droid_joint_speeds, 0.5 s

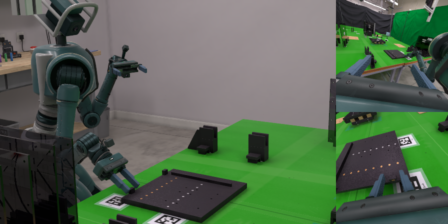R joints -11 5 76 118 -145 68 -23, 209 -651 839, 58 -58 -57, -70 -71 0, 40. L joints 12 11 9 142 -89 85 -25, 324 76 1086, 21 -98 -7, -98 -21 -2, 110. Torso joints 355. Camera 31 -2236 1475, 18 95 -24, 98 -20 -3

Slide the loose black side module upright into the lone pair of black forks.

[0.00, 0.00, -0.01, -0.02, 0.00, -0.02, -0.01, 1.00, 0.00, 0.00, 0.00, 0.00, 0.00, 0.00, 0.00, 0.00, 0.000]
